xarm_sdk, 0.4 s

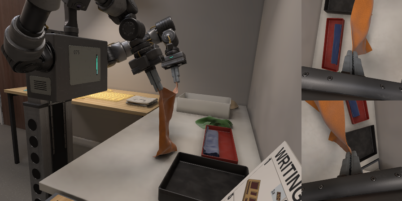R 539 -125 1057, 46 8 -88, 89 0 46, 2. L 534 138 1058, 31 -34 -89, -94 1 -34, 2. Base. Camera 765 -765 1161, -36 91 -22, 93 38 5
right.set_servo_cartesian([539.3, -124.9, 1057.1, 152.3, -4.2, 91.9])
right.set_gripper_position(14)
left.set_servo_cartesian([533.6, 137.7, 1057.6, -159.2, -18.4, -97.4])
left.set_gripper_position(14)
base.move(0.0, 0.0, 0.0)

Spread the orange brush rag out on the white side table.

right.set_servo_cartesian([552.9, -124.9, 1098.0, 150.7, -4.5, 92.1])
right.set_gripper_position(3)
left.set_servo_cartesian([548.9, 136.8, 1097.5, -152.1, -17.4, -99.6])
left.set_gripper_position(13)
